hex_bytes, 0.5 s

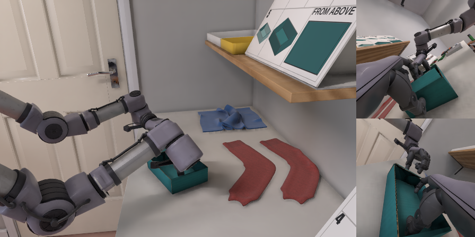R -18 471 780, 1 94 34, -1 -34 94, 41, tips 15 8 114, 24 84 119, 5 44 74, -11 40 66, -27 38 59. L -65 432 859, 39 73 -56, -41 68 60, 42, tips 15 -7 118, 24 -84 119, 5 -44 74, -11 -40 66, -27 -37 59. Base. Camera 490, -2 35 94, 100 6 0

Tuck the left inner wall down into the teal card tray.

80080080080080080075C80080080080080080080080080080080080080080080080C83D84C800800800A878008008007EC8D579E800800800800800800800800800800800800
